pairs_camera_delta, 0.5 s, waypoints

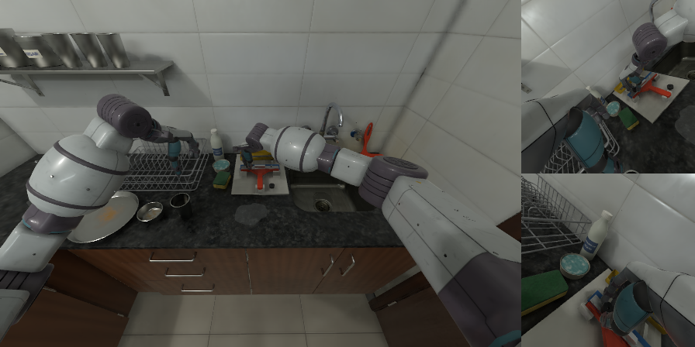R -63 -48 905, 0 74 67, -31 -64 70, 16, tips 20 39 153, 34 75 154, 8 76 154. L -273 -44 644, 0 74 67, -26 65 -72, 86, tips 21 -5 153, 30 -111 155, 6 -112 154. Base. Head 0 42. Camera 644, 0 -74 -67

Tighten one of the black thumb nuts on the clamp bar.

R: position x=-1 y=+1 z=+0 rotation rx=+0.3 ry=+16.3 rz=+14.2 grip=-15 thumb thumb_x=+3 thumb_y=+22 thumb_z=-7 index index_x=-2 index_y=-10 index_z=-3 middle middle_x=+0 middle_y=-11 middle_z=-4 | L: position x=+0 y=+0 z=+0 grip=+1 thumb thumb_x=+0 thumb_y=+0 thumb_z=+0 index index_x=+0 index_y=+0 index_z=+0 middle middle_x=+0 middle_y=+0 middle_z=+0 | base forward=+0 left=+0 turn_left=+0.0
